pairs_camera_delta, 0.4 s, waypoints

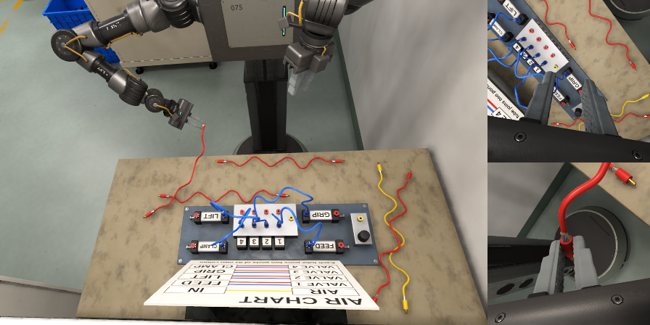R -175 -156 1171, 75 35 56, -45 89 4, 12. L 140 -192 727, -11 57 81, 83 -40 39, 30. Base. Camera 1048, -11 -49 -87

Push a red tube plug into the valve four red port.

R: position x=+76 y=+71 z=-48 rotation rx=-14.5 ry=+11.6 rz=+5.9 grip=-12 | L: position x=+0 y=+0 z=+0 | base forward=+0 left=+0 turn_left=+0.0
